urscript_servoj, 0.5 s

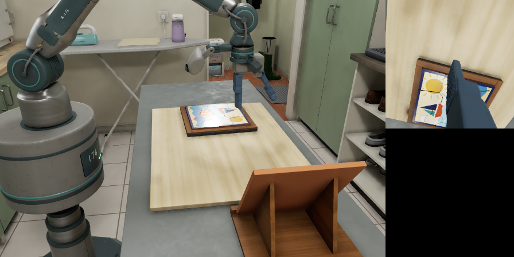R joints -2 38 83 0 58 -102, 657 17 993, 1 0 -100, -97 -23 -1, 90. Torso joints 178. Base. Camera 627 -900 1355, -12 89 -44, 99 12 -2
servoj([-0.0278, 0.6549, 1.4565, -0.0014, 1.0149, -1.7759])
rq_move(0)
set_torso([0.178])
set_base([0.000, 0.000, 0.0000])

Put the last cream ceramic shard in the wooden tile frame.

halt
